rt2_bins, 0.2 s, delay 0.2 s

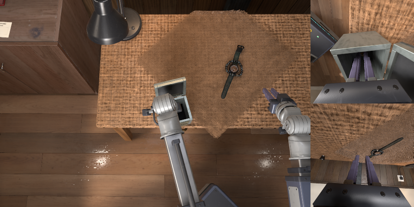R 465 -572 107, 50 -48 -72, 70 72 0, 19. L 671 -258 46, -6 -20 -98, 86 -51 5, 9. Camera 547 -47 1090, 19 -17 -97, -70 -71 -1

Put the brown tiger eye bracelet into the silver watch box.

0 128 128 128 128 128 128 193 128 128 128 128 128 128 190
